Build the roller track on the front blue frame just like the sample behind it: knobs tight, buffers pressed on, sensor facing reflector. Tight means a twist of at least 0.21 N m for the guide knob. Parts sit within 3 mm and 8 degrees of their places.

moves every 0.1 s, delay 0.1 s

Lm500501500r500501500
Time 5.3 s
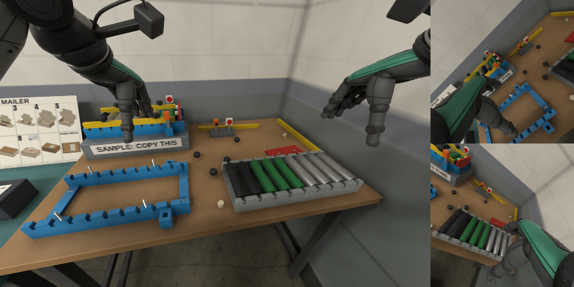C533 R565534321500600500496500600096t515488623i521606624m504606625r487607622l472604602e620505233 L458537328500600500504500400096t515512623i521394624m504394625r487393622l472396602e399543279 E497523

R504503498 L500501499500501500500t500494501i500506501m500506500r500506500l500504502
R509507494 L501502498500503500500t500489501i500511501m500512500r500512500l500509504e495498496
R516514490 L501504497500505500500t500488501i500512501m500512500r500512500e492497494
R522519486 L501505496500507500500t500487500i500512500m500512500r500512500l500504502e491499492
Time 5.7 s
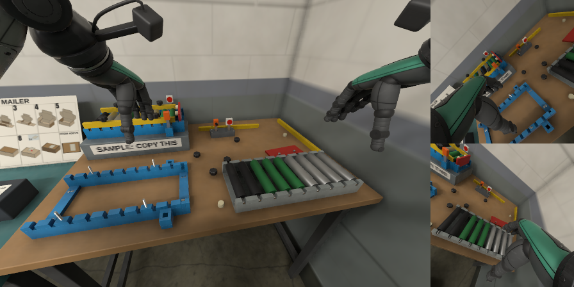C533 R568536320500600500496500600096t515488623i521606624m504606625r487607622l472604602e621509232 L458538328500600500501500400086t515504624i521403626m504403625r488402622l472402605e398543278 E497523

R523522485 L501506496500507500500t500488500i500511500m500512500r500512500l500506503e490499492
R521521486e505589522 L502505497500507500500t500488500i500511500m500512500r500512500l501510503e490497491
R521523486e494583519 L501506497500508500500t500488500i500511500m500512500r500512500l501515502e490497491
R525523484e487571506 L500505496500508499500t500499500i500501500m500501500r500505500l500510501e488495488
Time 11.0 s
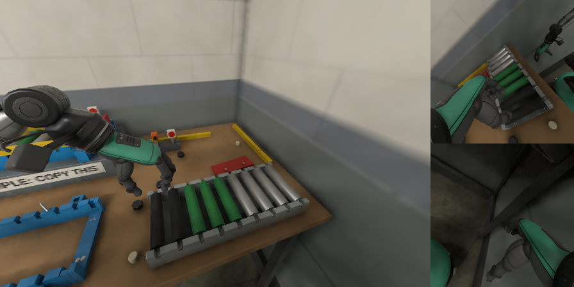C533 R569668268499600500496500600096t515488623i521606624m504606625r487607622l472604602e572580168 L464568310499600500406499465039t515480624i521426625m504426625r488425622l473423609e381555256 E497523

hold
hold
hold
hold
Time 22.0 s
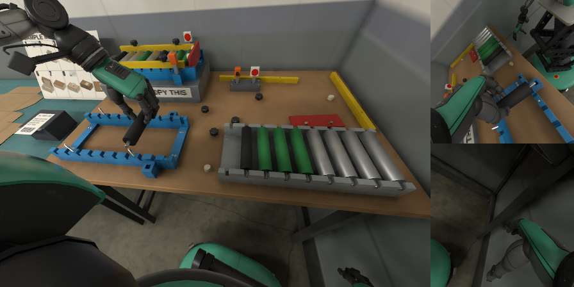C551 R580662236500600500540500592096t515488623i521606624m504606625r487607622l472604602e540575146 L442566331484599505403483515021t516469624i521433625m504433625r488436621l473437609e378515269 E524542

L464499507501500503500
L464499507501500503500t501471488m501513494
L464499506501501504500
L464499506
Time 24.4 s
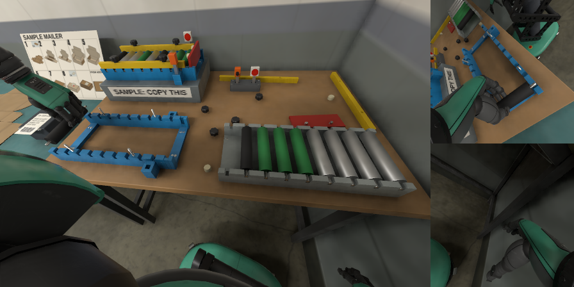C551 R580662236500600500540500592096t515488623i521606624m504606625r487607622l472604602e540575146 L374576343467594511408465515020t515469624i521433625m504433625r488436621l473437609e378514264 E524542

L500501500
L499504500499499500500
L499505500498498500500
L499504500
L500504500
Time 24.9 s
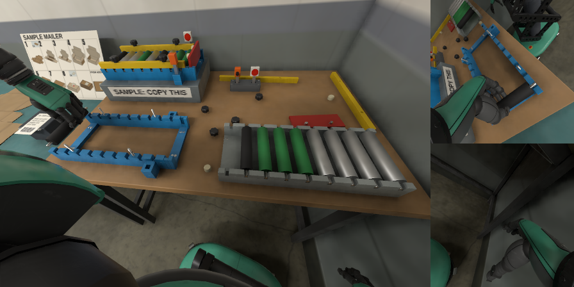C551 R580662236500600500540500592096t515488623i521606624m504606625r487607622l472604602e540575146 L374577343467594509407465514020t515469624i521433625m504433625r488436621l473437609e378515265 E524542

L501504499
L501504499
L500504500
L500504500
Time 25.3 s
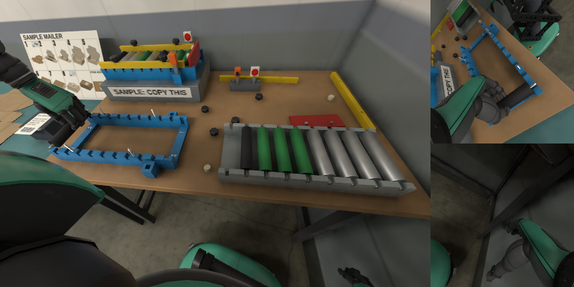C551 R580662236500600500540500592096t515488623i521606624m504606625r487607622l472604602e540574146 L374580343466594509407465514020t515469624i521433625m504433625r488436621l473437609e378515265 E524542

L500504500
L500504500
L500504500
L500504500
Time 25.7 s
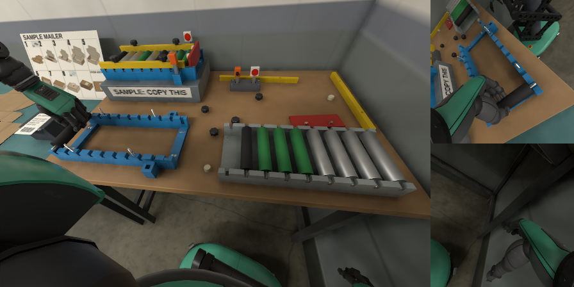C551 R580662236500600500540500592096t515488623i521606624m504606625r487607622l472604602e540574146 L374582343466594509407465514020t515469624i521433625m504433625r488436621l473437609e378515266 E524542

L500505500
L500505500
L500504500t503471488r500501501
L500504500m500513494r500503499
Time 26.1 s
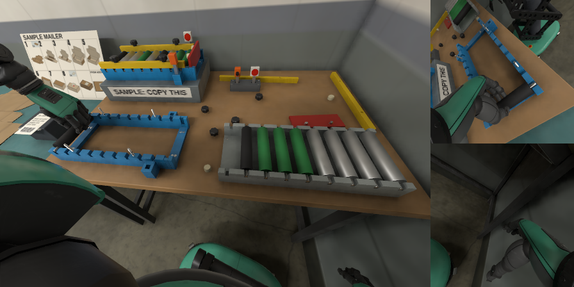C551 R580662236500600500540500592096t515488623i521606624m504606625r487607622l472604602e540574146 L374584344467594509407466514020t515468624i521433625m504433625r488436621l473437609e377516266 E524542

L500505499
Lt502479492i499514496m500512494r500504499
L500499500t502485495i499510497m501510495r500501500
Lt501490497i499507498m501508497
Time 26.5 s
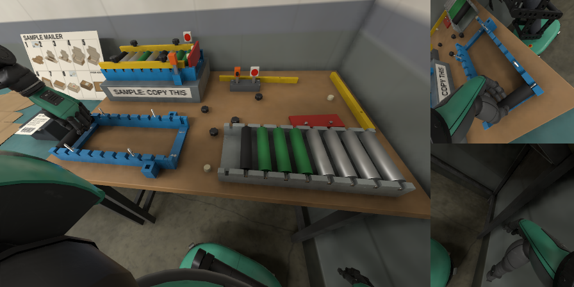C551 R580662236500600500540500592096t515488623i521606624m504606625r487607622l472604602e540575146 L374585344466594509407465514017t515466623i521435625m504434624r487438621l473437609e377516266 E524542

Lt501495499i500504499m500504499
Lt500498500i500502500m500502501
hold
hold
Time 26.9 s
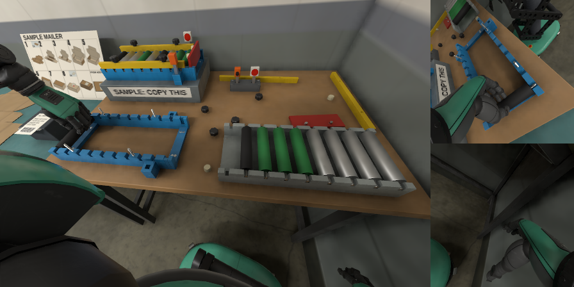C551 R580662236500600500540500592096t515488623i521606624m504606625r487607622l472604602e540575146 L374585344467594509407465514018t515468624i521435625m504436624r488439621l473437609e377516266 E524542

L500500500t501497499
Li500503499
Lt501495499i500504499m500503499l500501500
hold
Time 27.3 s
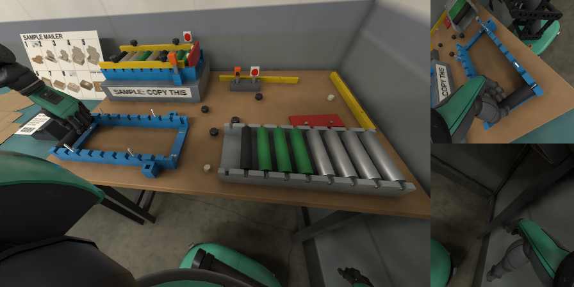C551 R580662236500600500540500592096t515488623i521606624m504606625r487607622l472604602e540575146 L374585343466594509407465514018t515468624i521435625m504435625r488439621l473437609e377516266 E524542

Lt500497499i500502499m500502499
Lt500499500i500501500m500501500l500499500
Lt500501500i500499500m500499500r500499500
Lt500502500i500498500m500498500r500498500l500497500
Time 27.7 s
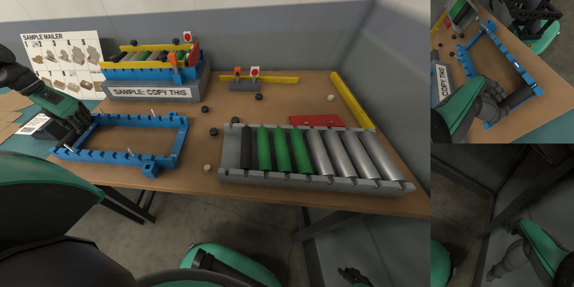C551 R580662236500600500540500592096t515488623i521606624m504606625r487607622l472604602e540574146 L374585344466594509407465514018t515468624i521435625m504436624r488439621l473437609e377516266 E524542

Lt500503500i500497500m500497500r500497500l500497500
Lt500503500i500497500m500497500r500497500l500496500
Lt500507500i500495500m500495500r500492500l500492500
L500500500t500507500
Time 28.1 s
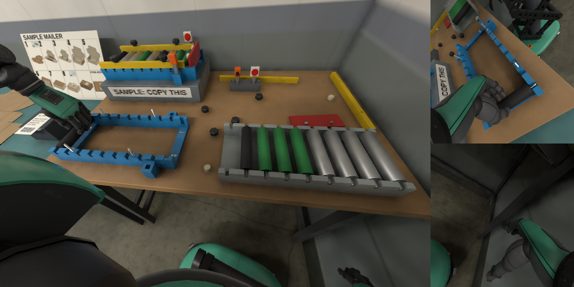C551 R580662236500600500540500592096t515488623i521606624m504606625r487607622l472604602e540575146 L374585343466594509407465514023t515471624i521432625m504433625r488436621l473434609e377516266 E524542

Li500498500l500495500
hold
L501497500
L503490499m500500501
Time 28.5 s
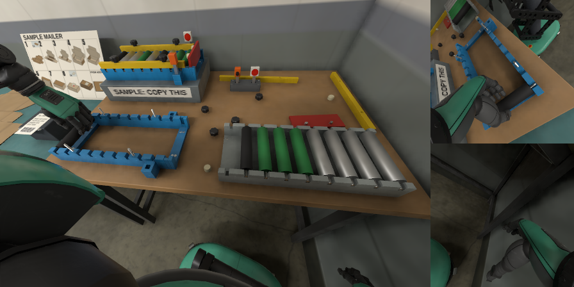C551 R580662236500600500540500592096t515488623i521606624m504606625r487607622l472604602e540574146 L374585344466594509407465514034t515477624i521429625m504429625r487429621l473427609e377516266 E524542

L507482498
L515475497
L524471495
L531472495
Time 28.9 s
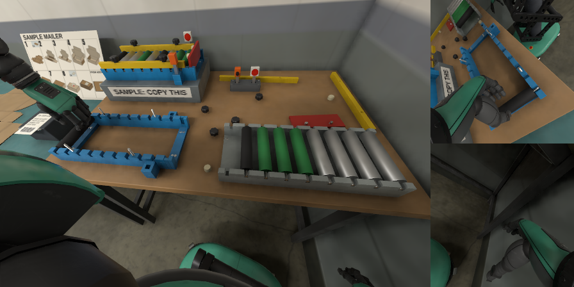C551 R580662236500600500540500592096t515488623i521606624m504606625r487607622l472604602e540574146 L378578343466594509407465514034t515477624i521429625m504429625r487429621l473426609e378514264 E524542

L537478494499499499500
L542487494
L546495494
L548499494500500499500
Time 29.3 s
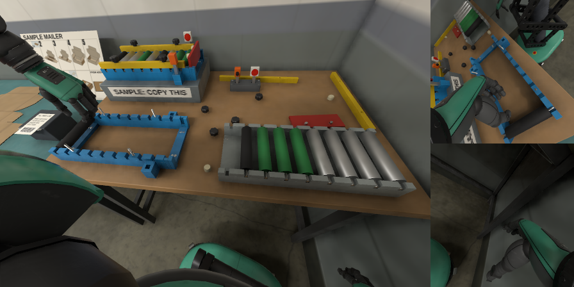C551 R580662236500600500540500592096t515488623i521606624m504606625r487607622l472604602e540575146 L393569340467594508407466514034t515477624i521429625m504429626r487429621l473426609e378511262 E524542

L548500493499500498500
L548500492
L548501493500500498500
L549501493500500498500
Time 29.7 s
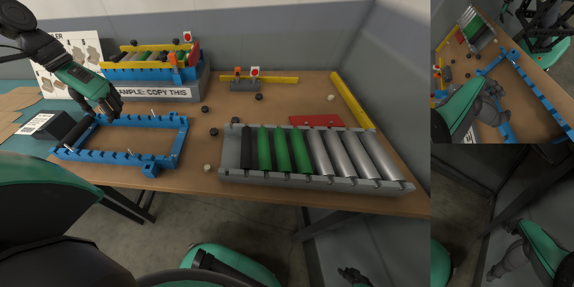C551 R580662236500600500540500592096t515488623i521606624m504606625r487607622l472604602e540575146 L415569337468594508407467514034t515477624i521429625m504429626r487429621l473426609e378512264 E524542

L549500493499500498500
L548500493499499498500
L547500493
L547500491500500498500
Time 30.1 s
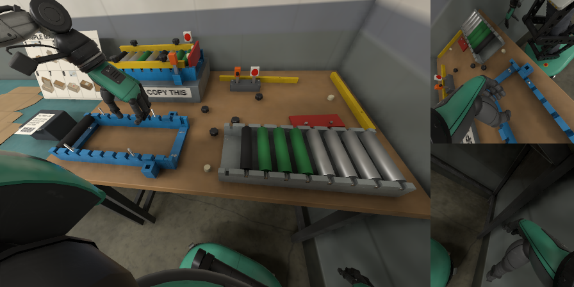C551 R580662236500600500540500592096t515488623i521606624m504606625r487607622l472604602e540575146 L436569334469595507406469514034t515477624i521429625m504429626r487429621l473426609e379517271 E524542

L548500491
L549499492500500498500
L548500493
L547500494
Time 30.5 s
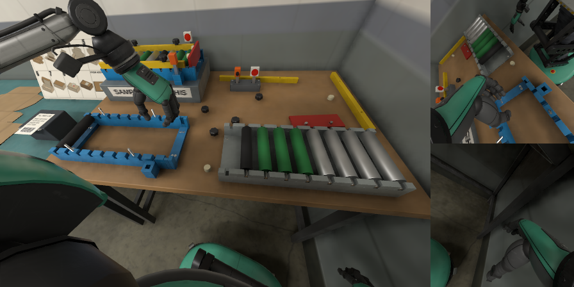C551 R580662236500600500540500592096t515488623i521606624m504606625r487607622l472604602e540575146 L457569330471596507405471514034t515477624i521429625m504429626r487429621l473426609e383530285 E524542

L546499494499500498500
L547499492
L548499491
L548499492500500499500
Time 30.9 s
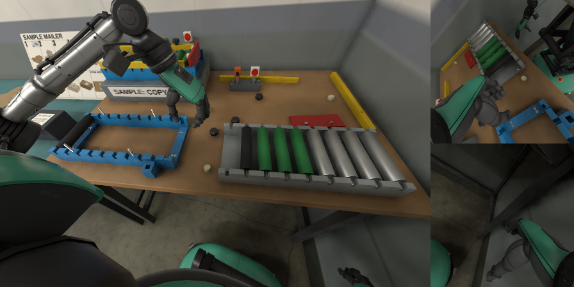C551 R580662236500600500540500592096t515488623i521606624m504606625r487607622l472604602e540575146 L478569327473596505405473514034t515477624i521429625m504429626r487429621l473426609e397547301 E524542

L548500493500499498500
L548501492
L548500492500500498500e541505519
L548500491
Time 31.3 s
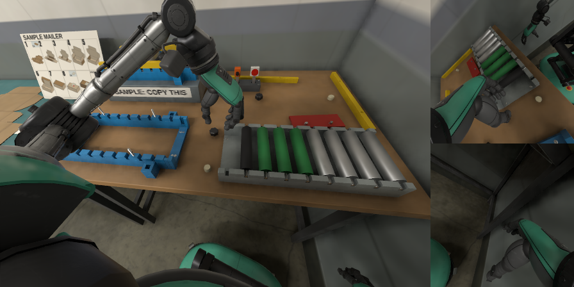C551 R580662236500600500540500592096t515488623i521606624m504606625r487607622l472604602e540575146 L499569324474596505404474513034t515477624i521429625m504429626r487429621l473426609e416554313 E524542

L547501491500500498500
L547500492
L547500493500500498500
L546500494500500498500
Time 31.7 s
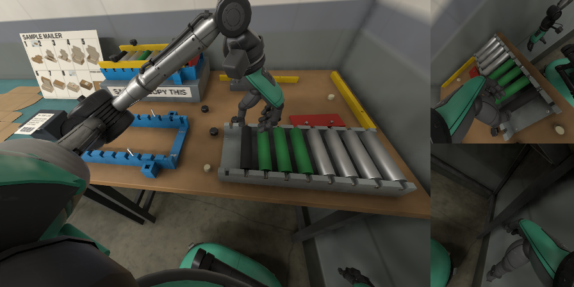C551 R580661236500600500540500592096t515488623i521606624m504606625r487607622l472604602e540574146 L520569320476597504404475513034t515477624i521429625m504429626r487429621l473426609e435554319 E524542

L546500495500500498500
L547500494500500498500
L547501492
L548501492500500498500
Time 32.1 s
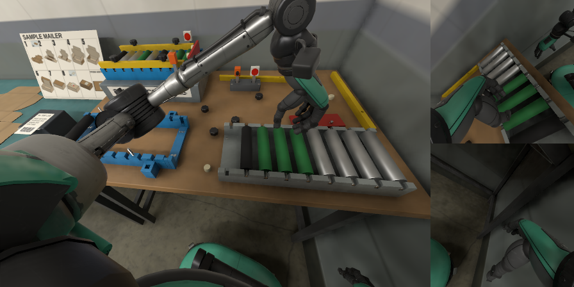C551 R580661236500600500540500592096t515488623i521606624m504606625r487607622l472604602e540574146 L540569317477597504404477513034t515477624i521429625m504429626r487429621l473426609e454553320 E524542

L548501493500500497500
L549501493
L548501494500499498500
L548500494
